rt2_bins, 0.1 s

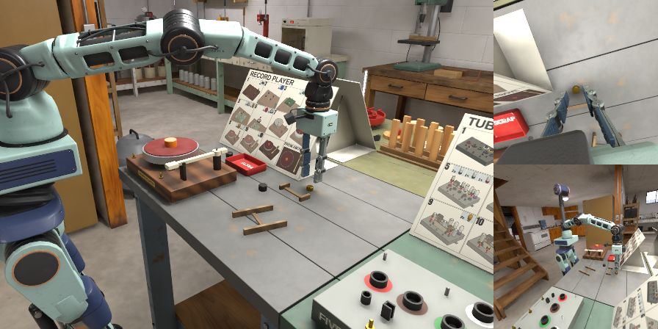R 652 -303 56, 0 0 -100, 1 -100 0, 36. Base. Camera -61 -929 487, 56 73 -40, 79 -61 0

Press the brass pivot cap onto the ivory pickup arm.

0 127 128 123 128 128 128 188 128 128 128
